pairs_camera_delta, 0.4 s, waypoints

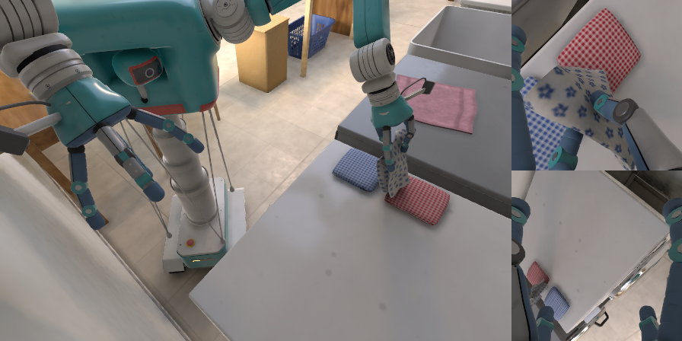R -132 12 323, 52 78 35, -43 -11 89, 126, tips 0 -73 123, 73 0 123, 0 73 124, -73 0 123. L 341 -54 610, 49 78 38, 63 -2 -78, 0, tips 0 2 124, 76 0 122, 0 -11 126, -75 0 122. Camera 572, -6 -65 -76

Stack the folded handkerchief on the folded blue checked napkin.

R: position x=+0 y=+0 z=+0 thumb thumb_x=+0 thumb_y=+0 thumb_z=+0 index index_x=+0 index_y=+0 index_z=+0 middle middle_x=+0 middle_y=+0 middle_z=+0 ring ring_x=+0 ring_y=+0 ring_z=+0 | L: position x=-45 y=+3 z=+73 rotation rx=-0.4 ry=+0.4 rz=-0.3 thumb thumb_x=+0 thumb_y=-28 thumb_z=-23 index index_x=+0 index_y=+0 index_z=-1 middle middle_x=+0 middle_y=+43 middle_z=-38 ring ring_x=-1 ring_y=+0 ring_z=+0
